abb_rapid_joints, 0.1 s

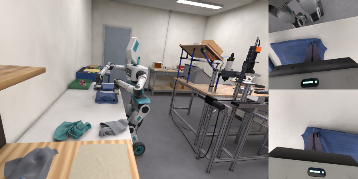R joints 100 -7 -119 58 -59 57 66, 527 111 857, 4 24 -97, -17 -96 -24, 5. L joints 59 59 -67 129 84 -83 56, 331 159 857, -4 -27 -96, 17 94 -28, 3. Torso joints 335. Base. Camera 684 1626 1455, -35 -89 -29, -94 34 9
T_ROB_R: MoveAbsJ [99.5,-7.2,-119.0,58.3,-58.9,57.5,66.2], vmax, fine, tool0;
T_ROB_R: g_MoveTo 5.5;
T_ROB_L: MoveAbsJ [59.2,58.7,-67.1,129.2,84.1,-83.0,56.1], vmax, fine, tool0;
T_ROB_L: g_MoveTo 3.5;
Set_torso [335.3];
Set_base [0.0,0.0,0.0];

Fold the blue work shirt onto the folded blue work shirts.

T_ROB_R: g_MoveTo 36.5;
T_ROB_L: g_MoveTo 35.5;
Set_base [0.1,0.0,0.0];
